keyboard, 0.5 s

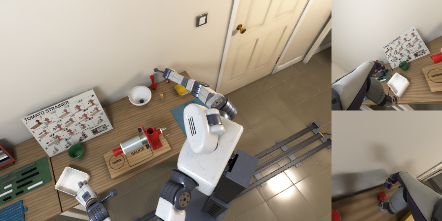R -85 1426 1141, -16 99 5, 33 0 95, 43, tips 15 18 125, 24 76 125, 6 76 126, -10 40 66, -21 39 60. L -471 1148 222, -27 93 26, 67 37 -64, 73, tips 15 -3 125, 24 -91 126, 6 -91 125, -10 -40 66, -22 -39 59. Base. Camera 2270, -6 86 51, 100 7 0

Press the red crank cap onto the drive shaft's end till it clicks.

R> a1 f21 s2 x1
